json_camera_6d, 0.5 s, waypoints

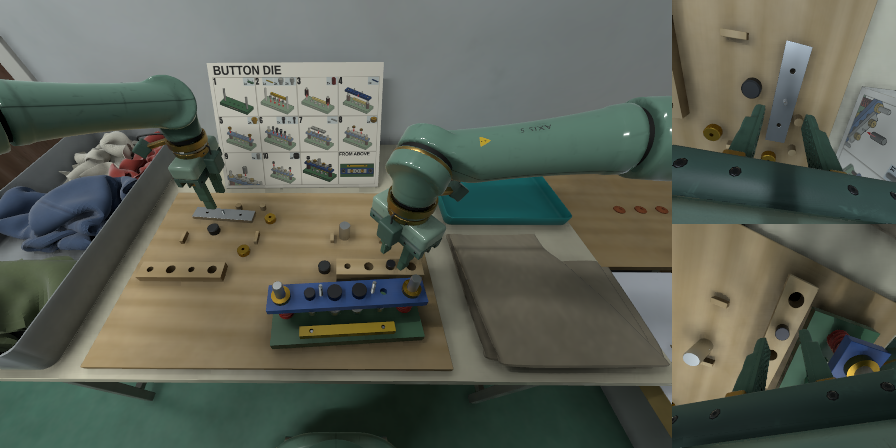R 108 57 485, 0 64 77, 59 62 -52, 34. L -274 -64 593, 0 64 77, 9 -76 64, 42. Base. Head 0 50. Camera 498, 0 -64 -77
{"right": {"position": [0.108, 0.057, 0.485], "rotation": [0.810, -0.449, 0.378, 0.586, 0.620, -0.522], "gripper": 0.034}, "left": {"position": [-0.274, -0.064, 0.593], "rotation": [-0.996, -0.072, 0.058, 0.093, -0.765, 0.638], "gripper": 0.042}, "base": [0.000, 0.000, 0.000], "head": [-0.002, 0.874]}

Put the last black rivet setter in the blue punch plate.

{"right": {"position": [0.107, 0.075, 0.508], "rotation": [0.838, -0.417, 0.352, 0.545, 0.641, -0.540], "gripper": 0.034}, "left": {"position": [-0.274, -0.064, 0.593], "rotation": [-0.996, -0.072, 0.058, 0.093, -0.765, 0.638], "gripper": 0.042}, "base": [0.000, 0.000, 0.000], "head": [-0.003, 0.874]}
